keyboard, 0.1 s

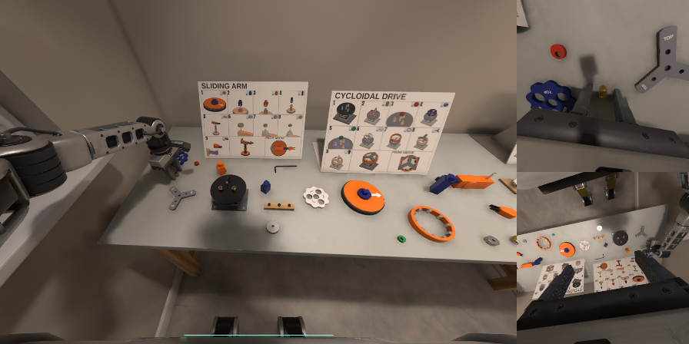R 17 -84 223, 0 100 0, -100 0 0, 110. L -326 511 445, 0 100 0, -22 0 -98, 36. Base. Head 0 49. Camera 529, 0 75 66, 100 0 0

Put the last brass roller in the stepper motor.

L> q1 x36
